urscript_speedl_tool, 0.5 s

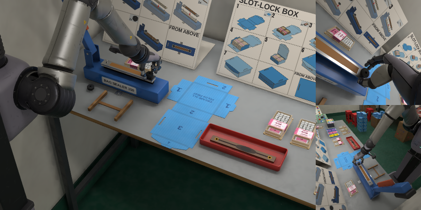R -61 1143 1448, 0 100 0, 66 0 75, 35, tips 13 15 104, 20 63 105, 5 63 105, -8 34 55. Camera 1239, -2 67 75, 100 3 0

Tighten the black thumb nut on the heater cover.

speedl(in_tool([0.005, -0.001, 0.002, 0.01, 0.00, -1.51]), a=5)
rq_move(144)
set_thumb([0.000, 0.000, 0.000])
set_index([0.000, 0.000, 0.000])
set_middle([0.000, 0.000, 0.000])
set_ring([0.000, 0.000, 0.000])
